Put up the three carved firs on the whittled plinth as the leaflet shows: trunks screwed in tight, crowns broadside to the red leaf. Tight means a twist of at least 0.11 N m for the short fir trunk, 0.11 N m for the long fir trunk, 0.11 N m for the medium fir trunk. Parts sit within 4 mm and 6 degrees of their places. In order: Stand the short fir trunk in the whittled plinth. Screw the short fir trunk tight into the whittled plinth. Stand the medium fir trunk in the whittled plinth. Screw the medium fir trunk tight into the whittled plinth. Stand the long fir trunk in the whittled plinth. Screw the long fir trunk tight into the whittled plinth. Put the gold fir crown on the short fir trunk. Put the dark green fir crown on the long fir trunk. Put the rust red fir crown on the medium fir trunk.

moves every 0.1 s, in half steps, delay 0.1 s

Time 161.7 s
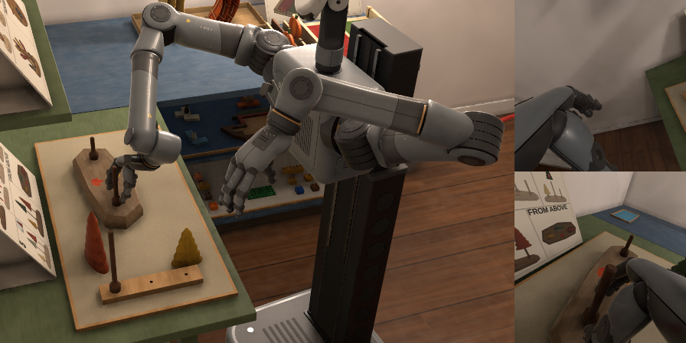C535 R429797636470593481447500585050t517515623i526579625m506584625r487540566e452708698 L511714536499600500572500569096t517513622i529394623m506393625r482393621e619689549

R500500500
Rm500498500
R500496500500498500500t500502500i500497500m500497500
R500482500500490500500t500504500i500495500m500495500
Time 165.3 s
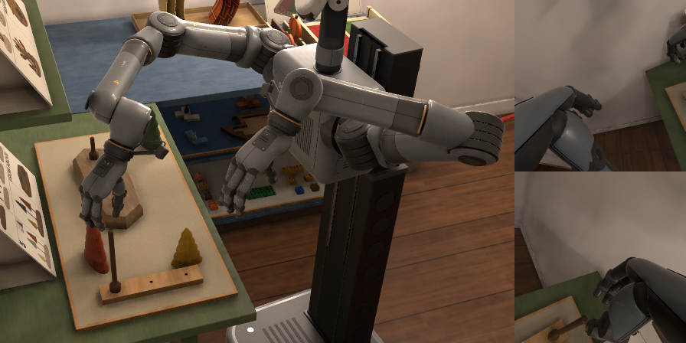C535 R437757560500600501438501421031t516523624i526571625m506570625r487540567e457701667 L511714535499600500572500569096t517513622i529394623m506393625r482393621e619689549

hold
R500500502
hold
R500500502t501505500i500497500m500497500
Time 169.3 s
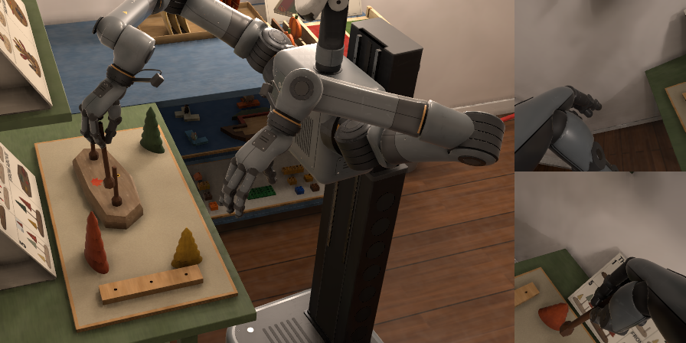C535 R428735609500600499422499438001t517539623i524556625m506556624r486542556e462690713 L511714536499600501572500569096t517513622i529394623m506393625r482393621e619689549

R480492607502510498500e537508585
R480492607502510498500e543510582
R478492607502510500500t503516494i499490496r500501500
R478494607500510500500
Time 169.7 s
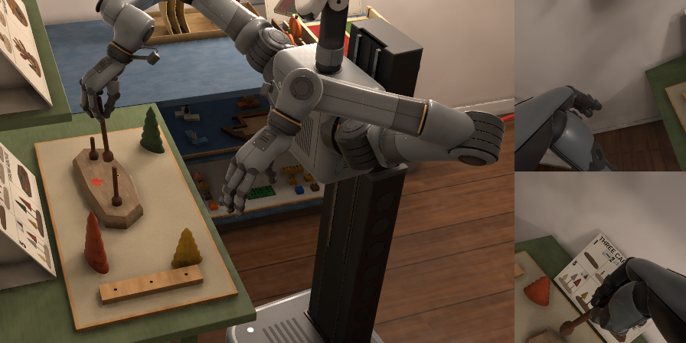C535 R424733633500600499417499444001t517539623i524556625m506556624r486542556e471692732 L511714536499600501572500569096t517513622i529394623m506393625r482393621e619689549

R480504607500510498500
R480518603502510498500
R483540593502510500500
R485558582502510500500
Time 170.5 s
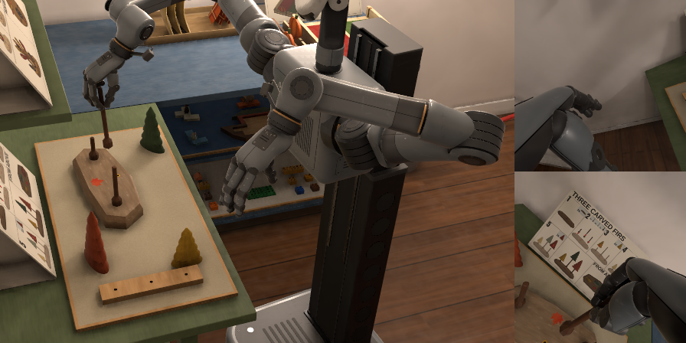C535 R418753665500600500410500456001t517538623i524556624m506556624r486543556e488700750 L511714536499600500572500569096t517513622i529394623m506393625r482393621e619689549

R500554502500504500500
R500542500500504502500
R502534500
R502526500
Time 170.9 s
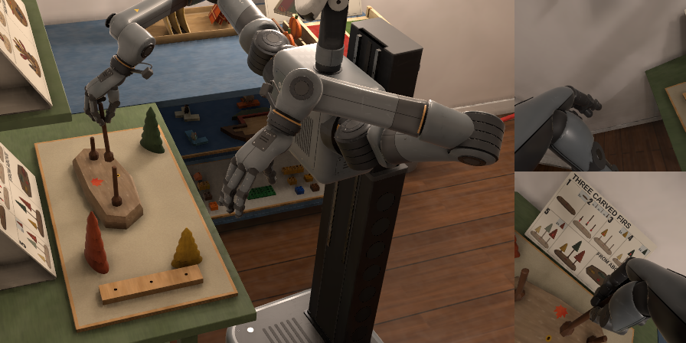C535 R418763665500600500409500459001t517539623i524556625m506556624r486543556e487700750 L511714536499600500572500569096t517513622i529394623m506393625r482393621e619689549

R500514500
R500504500
R500500500
hold
R502500500498500500500
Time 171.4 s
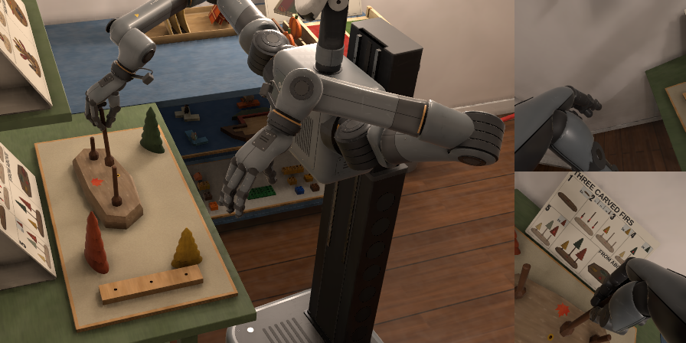C535 R418765666500600500409500459001t517539623i524556625m506556624r486543556e487701750 L511714536499600500572500569096t517513622i529394623m506393625r482393621e619689549

R510502500
R520506499498500502500
R528508499496500506500
R530510499496500506500
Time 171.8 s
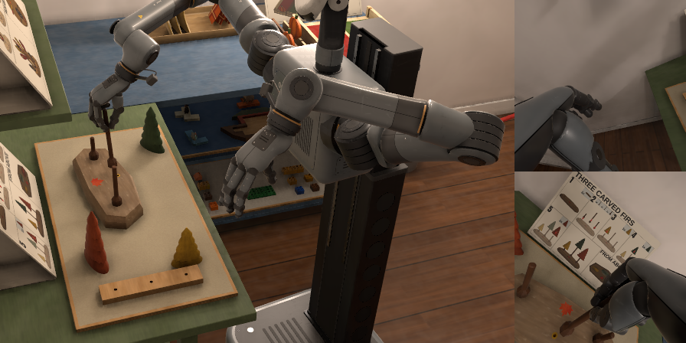C535 R422766665498600498409497459001t517539623i524556625m506556624r486543556e490701751 L511714536500600500572500569096t517513622i529394623m506393625r482393621e619689549

R524510499496500504500
R516510501
R508508500
R502506500
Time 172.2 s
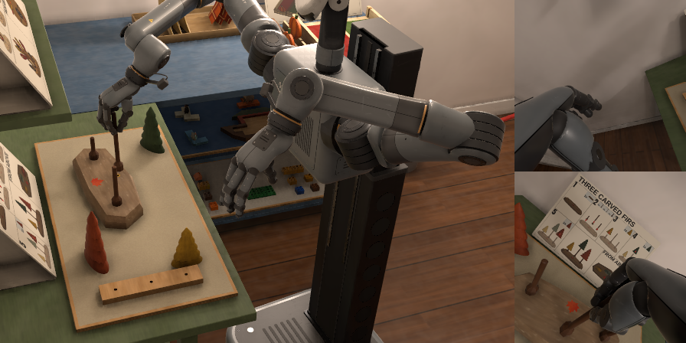C535 R425768665496600496409495459001t517539623i524556625m506556624r486543556e492701753 L511714536499600500572500569096t517513622i529394623m506393625r482393621e619689549

hold
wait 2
R498502500
R496506502
R494510502
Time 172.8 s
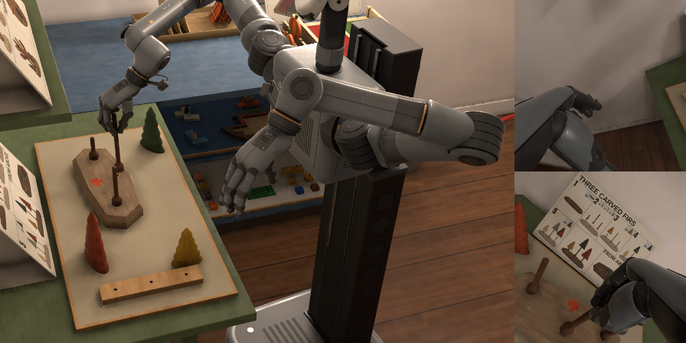C535 R425769665496600496409495459001t517539623i524556625m506556624r486543556e492701753 L511714536499600500572500569096t517513622i529394623m506393625r482393621e619689549

R496510502
R498508500
R500508500
R500506500
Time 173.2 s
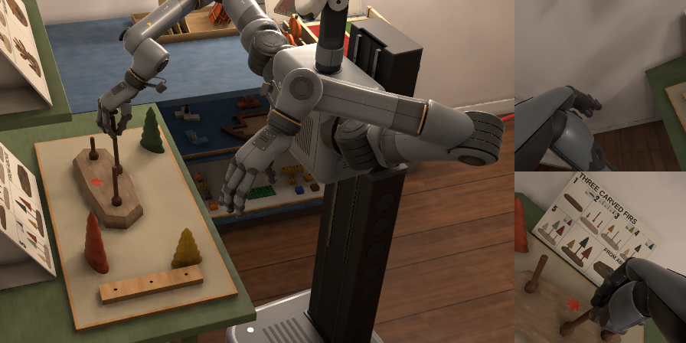C535 R424771665496600496409495459001t517539623i524556625m506556624r486543556e491701752 L511714536499600500572500569096t517513622i529394623m506393625r482393621e619689549

R500504500
hold
hold
hold
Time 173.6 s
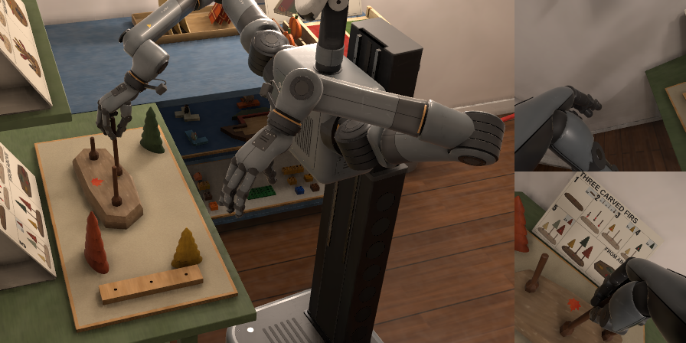C535 R424772665496600496409495459001t517539623i524556625m506556624r486543556e491701752 L511714536499600500572500569096t517513622i529394623m506393625r482393621e619689549

R500502500500502500500t502518493i499489496
R500502500502506498500t502519492m500491496
R500502498504512496500
R498502498504516496500
R496502500502526496500
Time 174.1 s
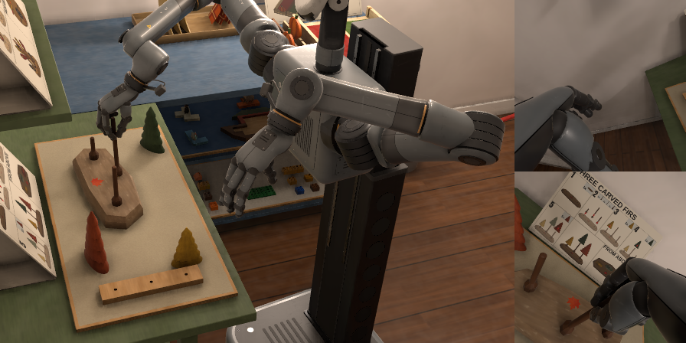C535 R425772665498600498406497465001t517538623i524556625m506556624r486543556e488701751 L512714536499600500572500569096t517513622i529394623m506393625r482393621e619689549

R496502500502536496500
R496504500502548496500
R496504500500562498500e455492464
R496504502500582498500
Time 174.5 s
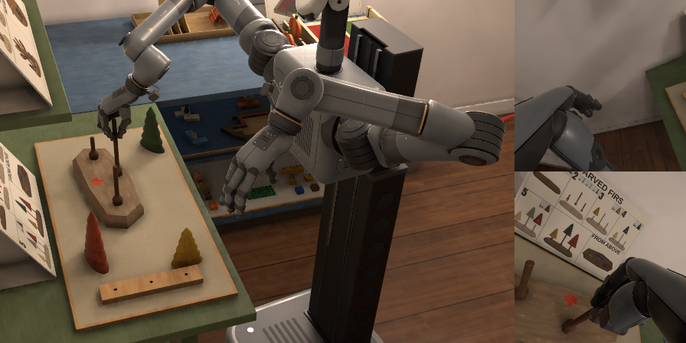C535 R424773665500600499400500495001t517538623i524556625m506556624r486543556e481700746 L512714536499600500572500569096t517513622i529394623m506393625r482393621e619689549

R496504502502600498500
R496504504502610498500
R498504504500610498500
R498504504500610498500
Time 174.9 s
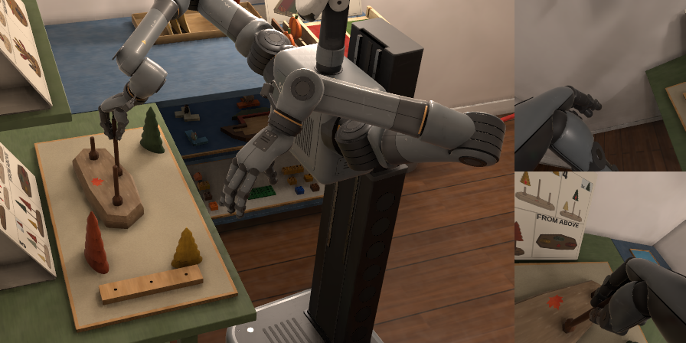C535 R424772665500600499424501564001t517538623i524555625m506555624r486543556e466700729 L512714535499600500572500569096t517513622i529394623m506393625r482393621e619689549

R500504504502610498500e452514428
R500506504502610498500e464508435
R502506504502610498500e478488441
R502506506500610498500e486486451
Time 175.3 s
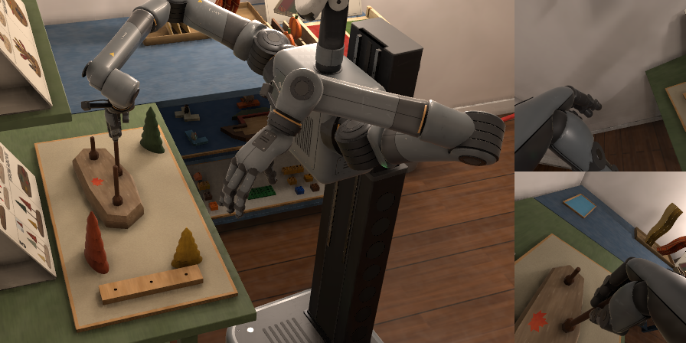C535 R424772665500600499496501600001t517538623i524555625m506555624r486543556e458701715 L511715535499600500572500569096t517513622i529394623m506393625r482393621e619689549

R502506504500610498500
R502506504500610498500i499491496m500493496
R502506504498608498500e496524508
R504506502498608498500
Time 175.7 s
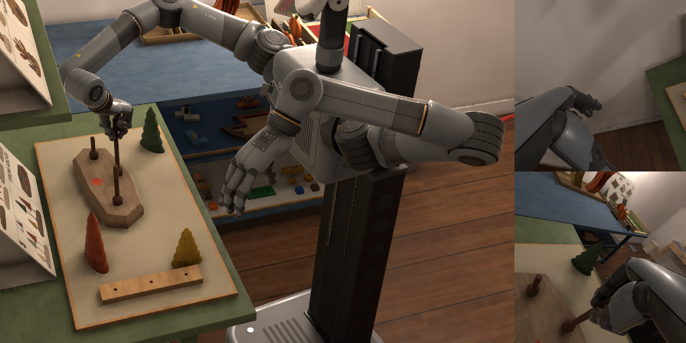C535 R424772665500600500571500571001t517538623i524555624m506555624r486543556e456704712 L511714535499600500572500569096t517513622i529394623m506393625r482393621e619689549

R504506502500610498500
R504506500500610498500
R504506500498610500500
R504504500498610500500
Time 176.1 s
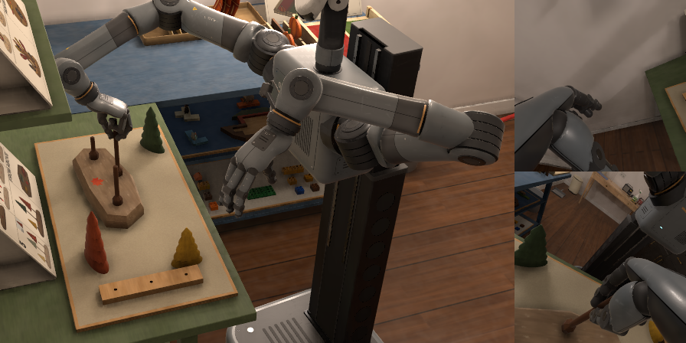C535 R424772665500600500600500496001t516537623i524555624m506555623r486543556e460707722 L511714536499600500572500569096t517513622i529394623m506393625r482393621e619689549

R504504500500610498500
R504504498498610498500t504521492i499493497
R502504498498610500500
R502504498500610500500
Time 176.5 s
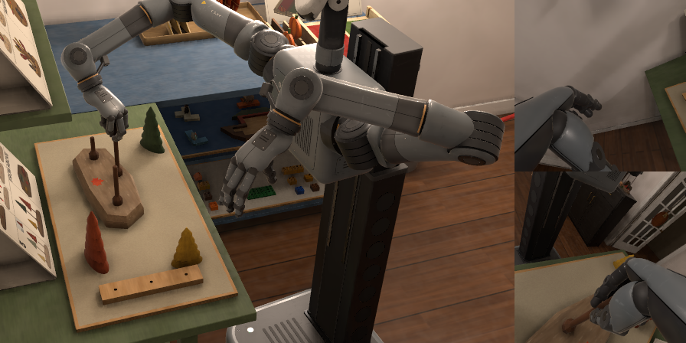C535 R424773666500600500564500423001t516538623i524555624m506556624r486543556e471706738 L511714536499600500572500569096t517513622i529394623m506393625r482393621e619689549

R502504498500608500500
R500504498498608500500
R498504498498600500500
R498502496496564500500
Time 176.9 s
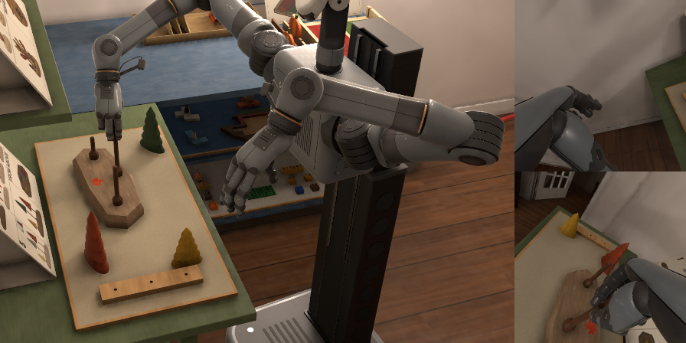C535 R424773665500600500489501401001t517538623i524555624m506556624r486543556e485703749 L512714536499600500572500569096t517513622i529394623m506393625r482393621e619689549

hold
R496502498500504500500t504521491
hold
hold
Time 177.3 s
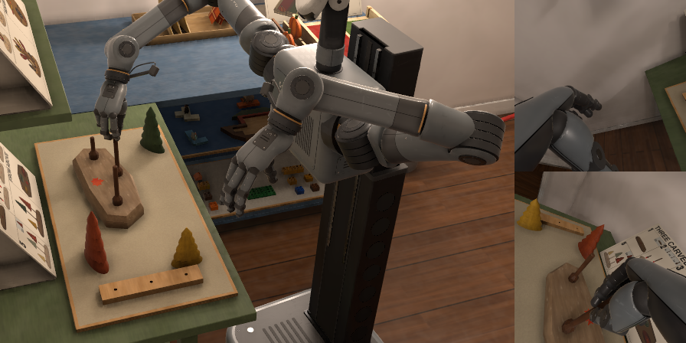C535 R425773665501600500470500405001t517538623i524555624m506556624r486543556e487703750 L512714536499600500572500569096t517513622i529394623m506393625r482393621e619689549

R496502494500488502500t503517494i499494498m500493498
R494502492500468502500t501507498i500498499m500497499
R494504492502436500500t499500500i500501500m500501500
R496504494502408500500t500499500i500501500m500503500e439508458
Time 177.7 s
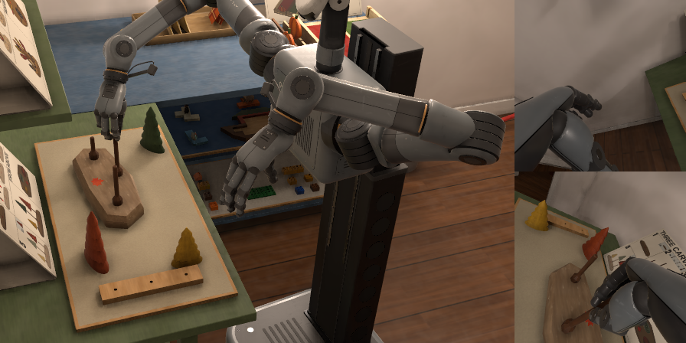C535 R424773665500600500487500401002t518537624i524556624m506555624r486543556e482704748 L512714536499600500572500569096t517513622i529394623m506393625r482393621e619689549

R498504494500394500500t499499499i500502500m500504500
R498502496498390500500t499500499i500503500m500503500
R500500498500390500500t499497499i501505500m500505500r500499501e432512430
R500500498500392500500t499497499i501505500r500499505
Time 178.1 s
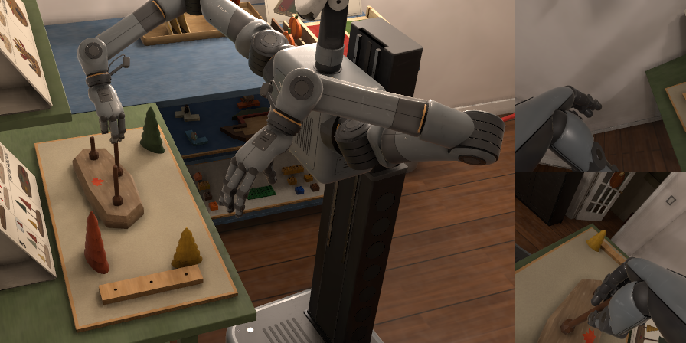C535 R424773665500600500561500421009t517533624i525558624m506559624r486543556e468706735 L511714536499600500572500569096t517513622i529394623m506393625r482393621e619688549

R502498498500392500500t500496500i500504501m500504501r500497506
R502500500502390500500t500498500i500503500r500498507
R500500502502390502500r500499505e464496431
R498500502500392500500i500501500r500500504
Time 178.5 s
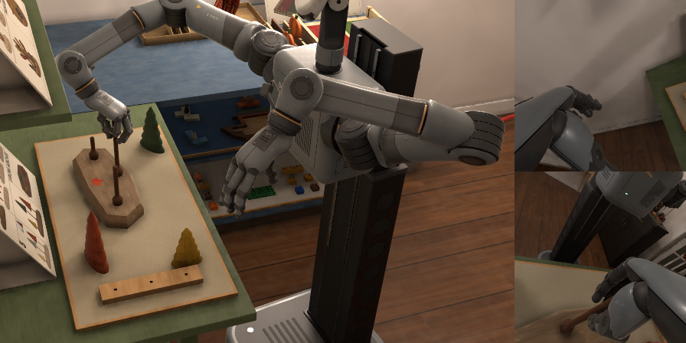C535 R424773665500600500600500491017t517529623i525563624m506563624r487540563e458707720 L511714535499600500572500569096t517513622i529394623m506393625r482393621e619688549

R498498502502392500500r500500503
R500498500502392502500
R500498500502390500500e499474476
R498498500502388500500e507456482
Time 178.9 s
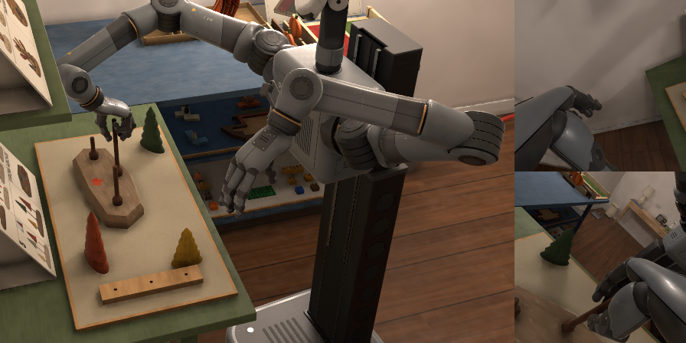C535 R424773665499600499575501566018t517530623i525564625m506563624r487540567e456704712 L511714535500600500572500569096t517513622i529394623m506393625r482393621e619689549

R498498500500388500500
R500498500500392500500e518462515
R498498500502392500500
R498498500502392502500
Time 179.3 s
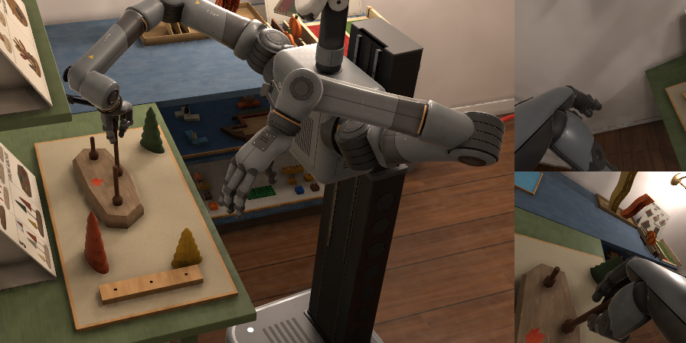C535 R424773665500600499501501600018t517529623i525564625m506563624r487540567e460696715 L511714535500600501572500569096t517513622i529394623m506393625r482393621e619689549

R498500500500392502500
R500498498500392500500
R500498498500394500500
R500498498500394502500
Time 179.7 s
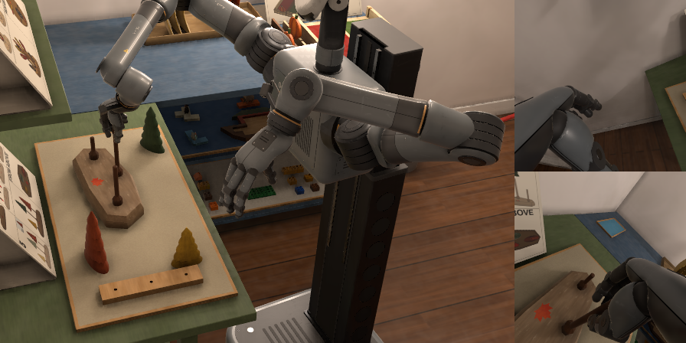C535 R423773665500600500427500568018t517529623i525564625m506563624r487540567e468695730 L511714536500600501572500569096t517513622i529394623m506393625r482393621e619689549

R500500498500394502500
R502500500500396500500
R502498500498400500500
R500498498498408500500
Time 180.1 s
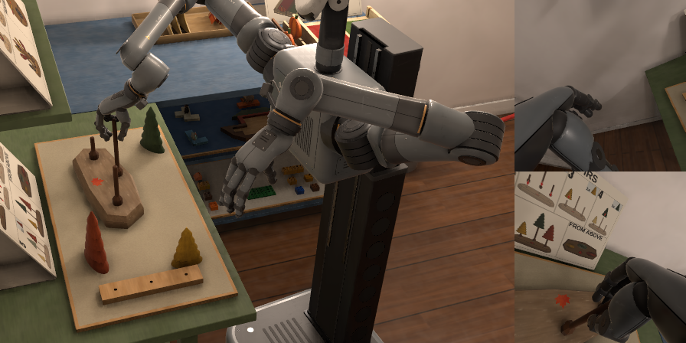C535 R423773665500600501400500495018t517529623i525564625m506563624r487540567e483699746 L511714536499600501572500569096t517513622i529394623m506393625r482393621e619689549

R498500500498436500500
R496500502498472500500
hold
hold
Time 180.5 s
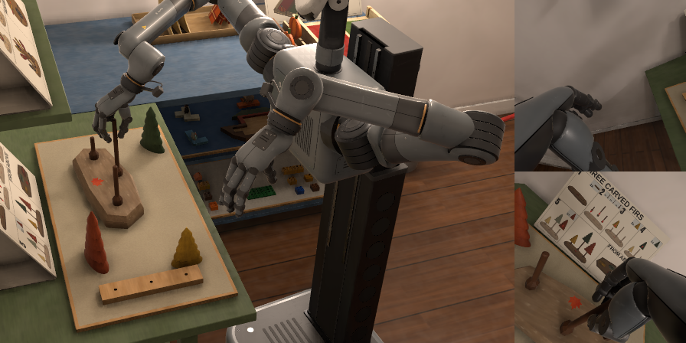C535 R423773665499600501410500457018t517529623i525564625m506563624r487540567e487701750 L511714536499600500572500569096t517513622i529394623m506393625r482393621e619689549

Ri500499500
R500500500498502500500t500504500i500495500m500495500
R502498500
R502498502500502500500i499495500m500495500
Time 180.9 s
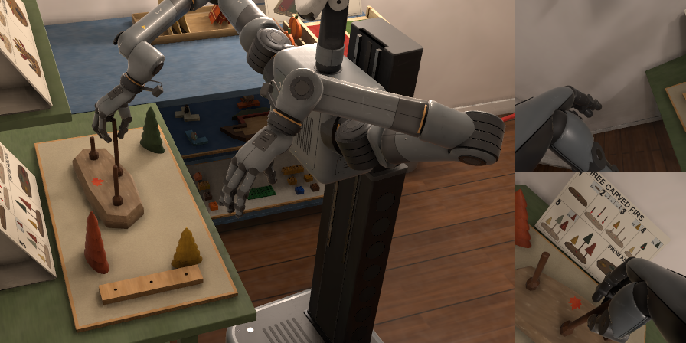C535 R423773665499600500409499458015t517530623i525562625m506561625r487540567e488701750 L511714536499600500572500569096t517513622i529394623m506393625r482393621e619689549

R502498502500504500500t500498500i499494500m500495500
R502498500498508498500m500495500
R502500500498510498500i499494500m500495500
R502500500500518500500t500501500i500497500m500499500
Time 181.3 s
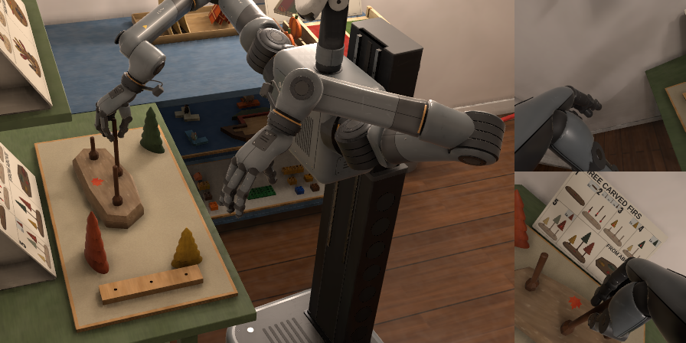C535 R424773665500600499408500462009t516530623i524556625m506555625r487540567e488701750 L511714536499600500572500569096t517513622i529394623m506393625r482393621e619689549

R502500502500530500500t501507499i500497499m500499499r500500499
R502500502500546498500t502514497i500494497m500496497r500500497
R502500500500560498500t502520493i499490495m500492495
R500500500502578498500i499489495r500500497e444478448
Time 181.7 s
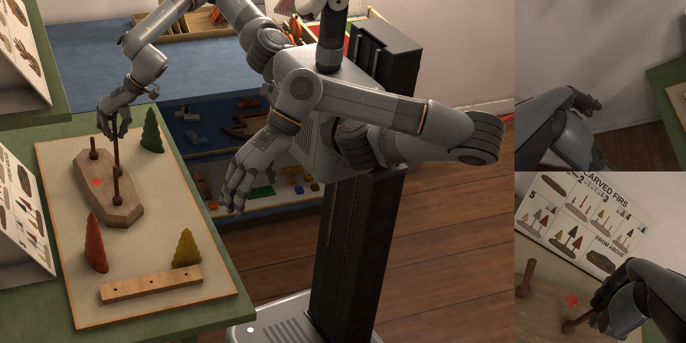C535 R424773665501600499401501489003t517535623i524555625m506554624r487540565e482699746 L511714536499600500572500569096t517513622i529394623m506393625r482393621e619689549

R500500502502594498500t502517494i499488495m500491496r500500497
R500500502502600500500r500500497
R500500502502602500500r500500497
R500500502500602498500r500500497e445492418
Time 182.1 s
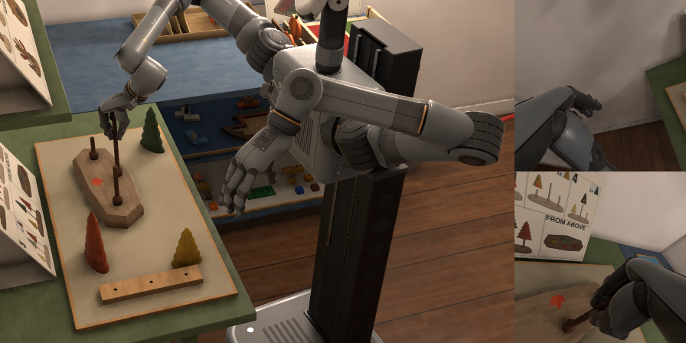C535 R424773665500600499417501556002t516535623i524554624m506553624r487540561e468695730 L511714535499600500572500569096t517513622i529394623m506393625r482393621e619689549

R500500502500602498500
R500500502502600498500r500501497
R502502502502600498500
R502502502500602500500
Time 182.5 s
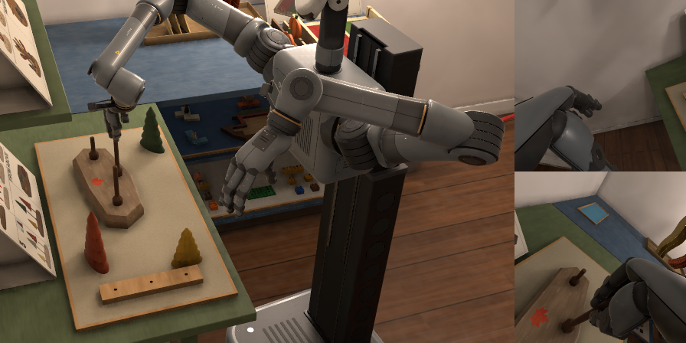C535 R424773665500600499480501598001t516535623i524554624m506553624r487541558e460697716 L511714535499600500572500569096t517513622i529394623m506393625r482393621e619688549

R502502502500600500500e483520471
R502502502500600498500t503518494r500501499
R502502502500600498500
R502502502500600500500
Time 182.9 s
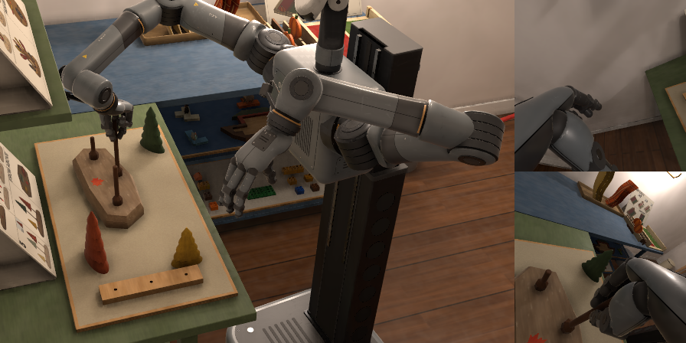C535 R424773665501600500555500584001t516535623i524554624m506552624r487542557e456703712 L511714536499600500572500569096t517513622i529394623m506393625r482393621e619689549

R502502502498602500500e501518520
R502502502498602500500
R502502500500600500500
R500502500500600500500
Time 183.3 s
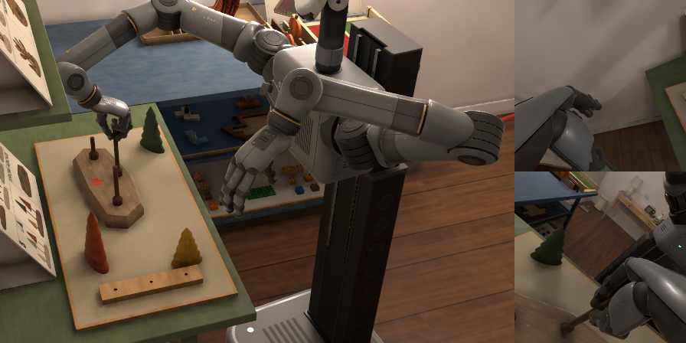C535 R424773665500600500598500521001t517535623i524554624m506552623r486542556e458706718 L511714536499600500572500569096t517513622i529394623m506393625r482393621e619688549

R500502500498600500500
R500502500498602502500e540492567
R500502500498604502500
R500502500498602500500
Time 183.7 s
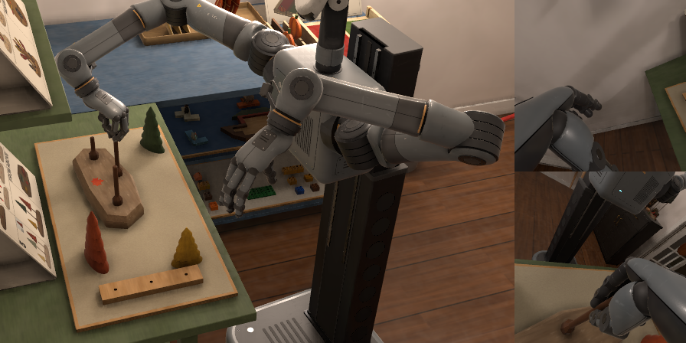C535 R424773665500600500585500447001t517535623i524554624m506552624r486542556e465706731 L511714536499600500572500569096t517513622i529394623m506393625r482393621e619689549

R500500500498600500500
R500500500500600500500
R500500500500602502500
R500500502498602502500
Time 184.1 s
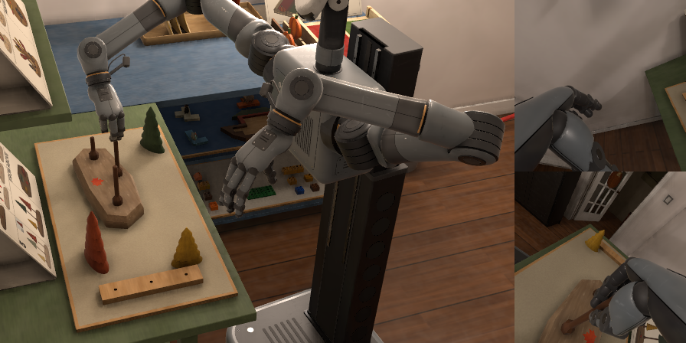C535 R424773665501600500524500403001t517535623i524554624m506552624r486542556e479704745 L511714536500600501572500569096t517513622i529394623m506393625r482393621e619689549

R500500500498594502500
R500500500498558502500
R498500500498520502500
Rt503515494i499490496m500494497r500501500
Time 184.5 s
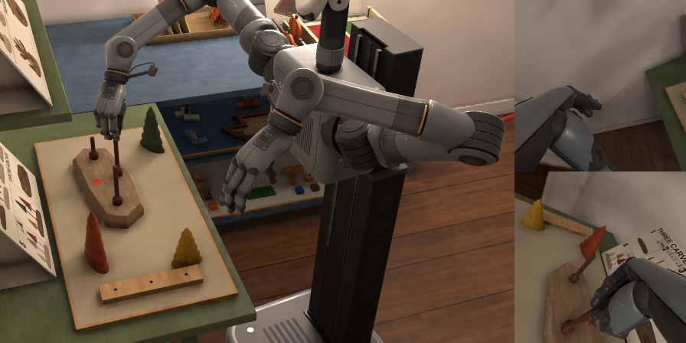C535 R424773665500600499470499405001t517536623i524554624m506552624r486542556e487703750 L512714536499600500572500569096t517513622i529394623m506393625r482393621e619689549

Rt502512496i499492497m500496498
R500500500500496500500t502510497i499494498
R498500500502486500500t500504499i500498499m500499499r500499500
R498500498504470500500t500499500i500500499m500501500r500499500
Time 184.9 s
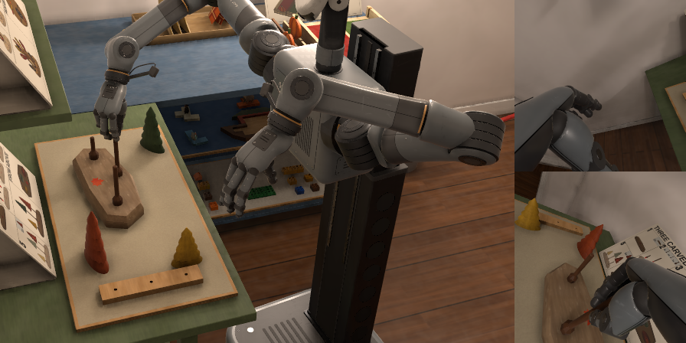C535 R424773665500600499472499404002t517535623i524555625m506552624r486543556e486703750 L511714536499600500572500569096t517513622i529394623m506393625r482393621e619689549

R498500498502438500500i500501500
R500502500500408500500t500498500i500501500m500502500e443506460
R500502500500394500500t500498500i500502500m500503500
R500500500500390500500t500494500i501507500m500508500r500499502
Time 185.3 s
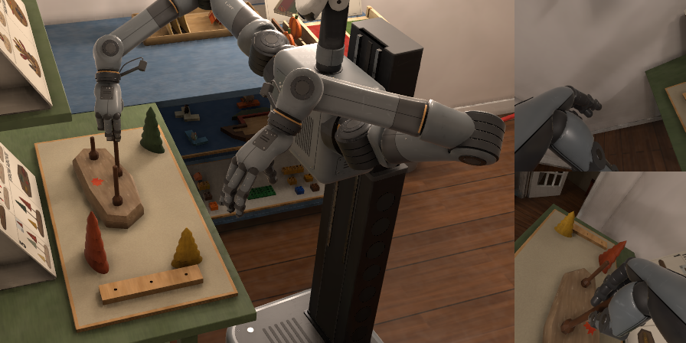C535 R424773665500600500524500403006t517533623i524557625m506554624r486542556e475704742 L511714536499600500572500569096t517513622i529394623m506393625r482393621e619688549

R502500500500392500500i501508499m500509500r500499505e432510430
R502500500502392500500t500497501m500507501r500499505
R502500500502392500500t500501500i500502500r500499506
R502502502502394500500r500499505
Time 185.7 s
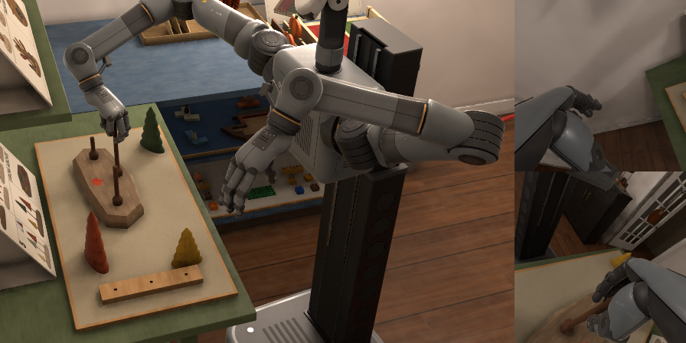C535 R424773665500600499588500453019t517528624i525565624m506563624r487541561e462707727 L511714536499600500572500569096t517513622i529394623m506393625r482393621e619688549

R500500502502392500500r500499505e466498433
R500500502502392502500
R500500502502392502500
R500500502504392502500e491480464
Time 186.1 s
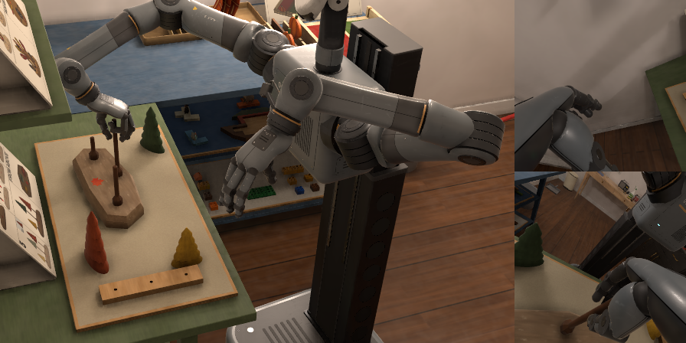C535 R425773665500600499595500532018t517530623i525564625m506563625r487540566e457706715 L511714535500600500572500569096t517513622i529394623m506393625r482393621e619689549

R498498502502392502500
R498498502502392502500
R498500502502392502500
R498500500500392502500e515472517
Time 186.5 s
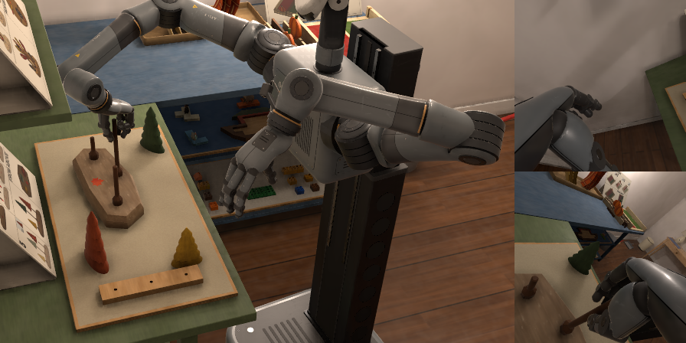C535 R424773666501600500541500591018t517530623i525564625m506563625r487540567e457701713 L511714535500600500572500569096t517513622i529394623m506393625r482393621e619688549

R498498500500392502500
R498498500500392502500
R498498500500392502500
R498498500500394502500e542486563
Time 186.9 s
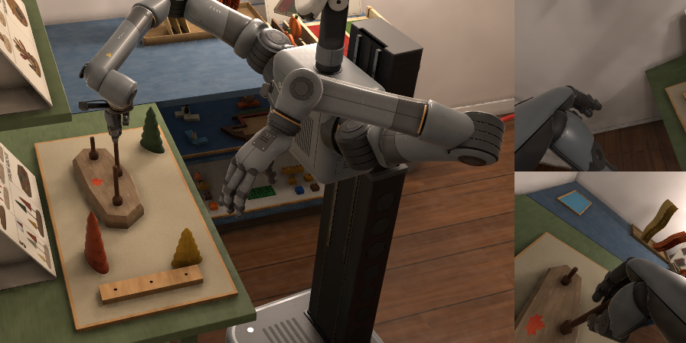C535 R424773666500600500460500592018t517530623i525564625m506563625r487540567e463696722 L511714535500600501572500569096t517513622i529394623m506393625r482393621e619689549

R500500498500394500500
R500500498500392500500
R500498498500392500500
R502498498498394500500
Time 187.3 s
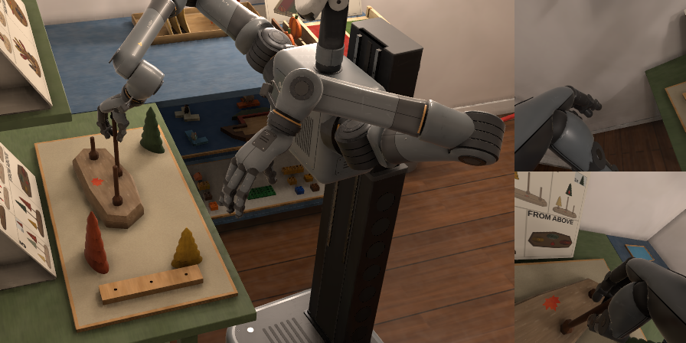C535 R423773665501600501406500534018t517530623i525564625m506563625r487540567e476697739 L511714535500600501572500569096t517513622i529394623m506393625r482393621e619688549

R502500500498400500500
R500500500498408500500
R498498500498434500500
R496498500496472500500
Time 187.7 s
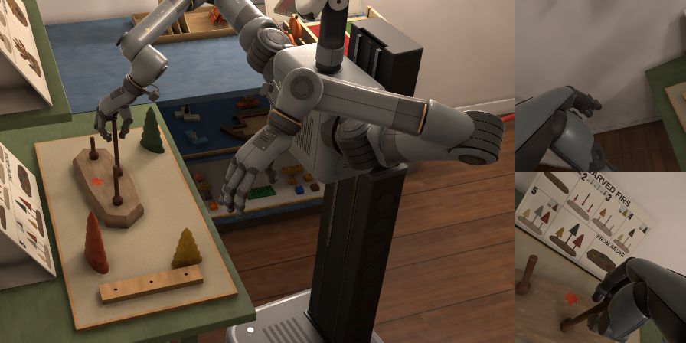C535 R424773665500600502407501463018t517530623i525564625m506563625r487540567e487700750 L511714536499600501572500569096t517513622i529394623m506393625r482393621e619688549

hold
hold
Rt500499500
Rt500503500i500495500m500495500
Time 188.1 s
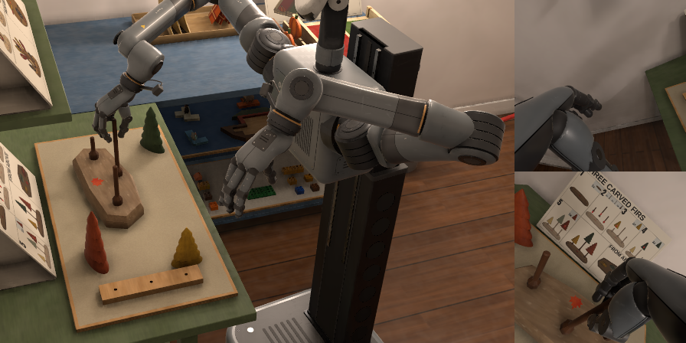C535 R424773665500600500410500457018t517530623i525564625m506563625r487540567e488701750 L511714536499600500572500569096t517513622i529394623m506393625r482393621e619688549

R500500500500502500500
R502500500500504502500i500495500m500495500
R502498500498506502500t500503501i499495500m500495500
R502498500498506500500t500498500i500495500m500495500
